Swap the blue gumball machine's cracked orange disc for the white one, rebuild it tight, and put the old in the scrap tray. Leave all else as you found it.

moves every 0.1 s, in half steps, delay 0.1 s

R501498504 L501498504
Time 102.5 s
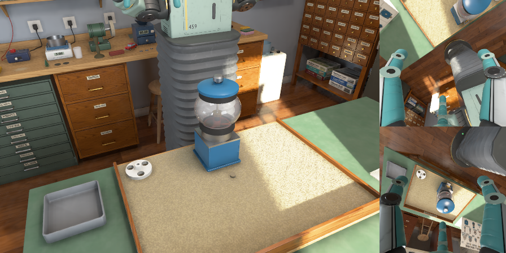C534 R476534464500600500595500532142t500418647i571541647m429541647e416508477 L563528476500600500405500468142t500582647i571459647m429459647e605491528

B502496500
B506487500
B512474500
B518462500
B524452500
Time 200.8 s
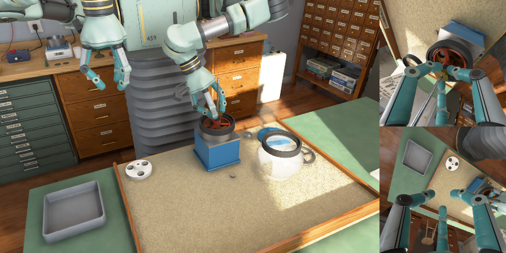C534 R454567399500600500593500537036t500474647i522513647m478513647e390524425 L517610433545588486415547525022t500517645i517502642m483486647e556537459

L500494500500444500500i480494494m520520485e482522490
L500494500500444500500
L501494499500446500500i481491495m519522484
L501494501500458500500i481489495m518523484
Lt500487493i481487496m517525484
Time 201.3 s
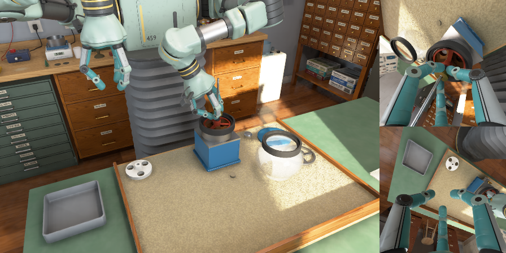C534 R454567399500600500593500537036t500474647i522513647m478513647e390524425 L517610432546588503412547494021t500516644i515504641m483483647e553540458

hold
Li481485496m517528483
hold
Li481484496m516529483
Lt500490495i485489498m516522487
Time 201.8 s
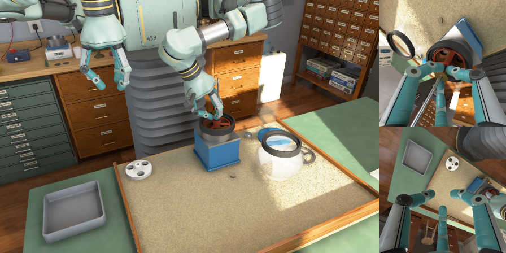C534 R454568399500600500593500537036t500474647i522513647m478513647e390524425 L517610432546589507412547487022t500517644i516503642m483484647e552541457

L499494504t500496498i494499498m505507497
Lt500501500i500504498m500499500
L497496503t500502500i501502498m498498500
Lt500503500i501501499m497498500
Lt500503500i501499500m496498500
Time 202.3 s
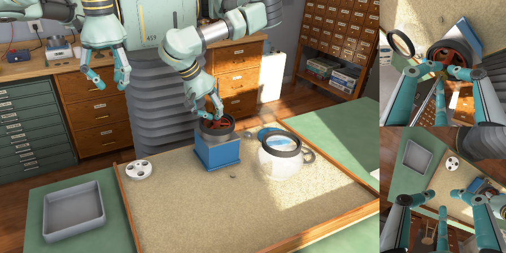C534 R454567400500600500593500537036t500474647i522513647m478513647e390524425 L517610432546588507413547487027t500519645i519502643m482482647e552541457

Li501499500
hold
Lt500501500i502497500m499501500
Lt500503501i503492503m499503500
Lt500504501i503489503m499504499
Lt500499501i497491503m503507499
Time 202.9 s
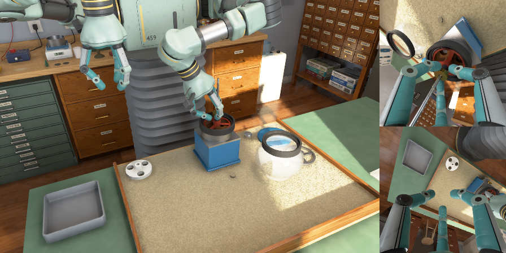C534 R454567400500600500593500537036t500474647i522513647m478513647e390524425 L517610432546588507413547487032t500523645i521498643m478481647e552541457

Lt500490501i490499502m510510500
L503498503500498500500
Lt500499500i499499500m502502499
L500498503500496500500t500498497i491503494m510505493
Lt500491493i482508488m519510487
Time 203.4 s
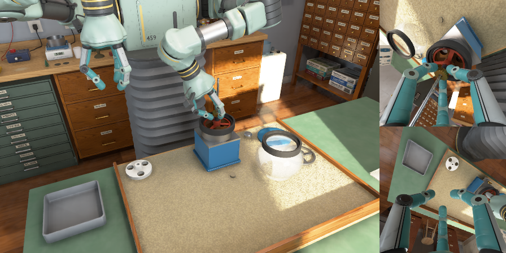C534 R454567400500600500593500537036t500474647i522513647m478513647e390524425 L517610432546588507413547486026t500518647i519491648m479488649e552541457

L501498501500496500500t500486491i476511485m524514484
L500496503t500487493i478510487m523513486
Lt500488494i478508488
L500494503500496500500m523511487
L500494503500494500500
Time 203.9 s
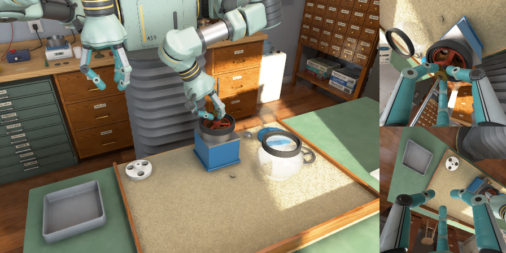C534 R454567400500600500593500537036t500474647i522513647m478513647e390524425 L517610432546588509413547485023t500516644i518494645m481490646e551542457

L500494500500480500500
L501494499499466501500
L501494499499452501500
L503494497499446501500i477505489m522513487
L503494497500444500500
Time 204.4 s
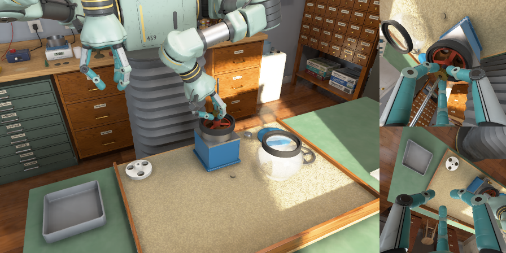C534 R454567400500600500593500537036t500474647i522513647m478513647e390524425 L517610432544588515416547473023t500517644i519495645m482488646e551543457

L503494500500442500500i476503489m521516486
L503494500500442500500i477501490
L501494501500442500500m521518485
L500494500500444500500i478499491m520520485
L500494500500444500500i479497492m520522485
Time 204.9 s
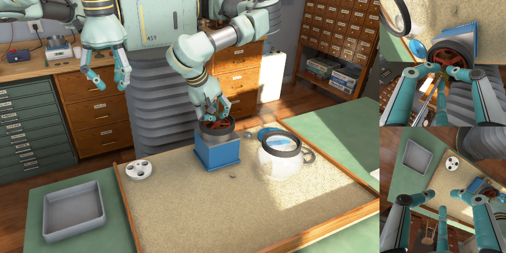C534 R454568399500600500593500537036t500474647i522513647m478513647e390524425 L518610432536588530432547444022t500516644i517497643m482485646e552546457

L500492500500442500500
L501492501500444500500i479494492m517524485
L500492503501458499500t500488493i479492493m517526484
Li479491494m516527484
L497492503i480490494m516528484
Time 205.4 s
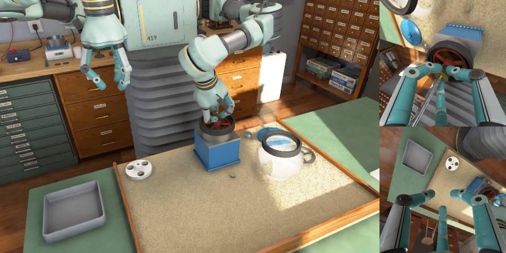C534 R454567400500600500593500537036t500474647i522513647m478513647e390524425 L518611431524588540455547424021t500516644i516499642m483484647e554549458

hold
hold
hold
L493492504499498501500t500491496i487504494m519513489
Lt500497499i496503498m508501498
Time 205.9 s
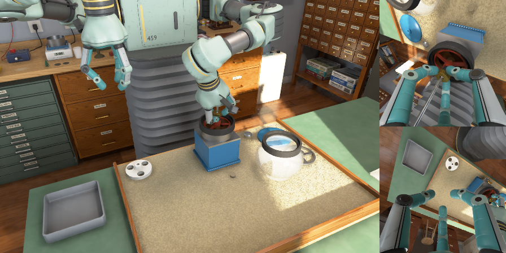C534 R454567400500600500593500537036t500474647i522513647m478513647e390524425 L519611431522588542459547422022t500516644i513489645m476497645e554550458

L491492503t500501500i502503499m500496501
L493492501500500500500t500502499i502502499m498495501
Lt500502499i502501499m497495501
Lt500503500i500501499m497496501
Li499501498
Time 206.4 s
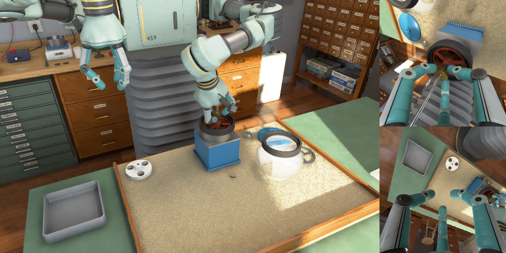C534 R453567400500600500593500537036t500474647i522513647m478513647e390524426 L518610431522588542460547421029t500519644i520489646m476493646e554550457

Li498502498
Lm500499500
Li497502498
Lt500500502i502499501m507498500
Lt500492502i502498502m513502500
L501498504500498500500i502498502m512503500
Lt500500499i498501500m503501499
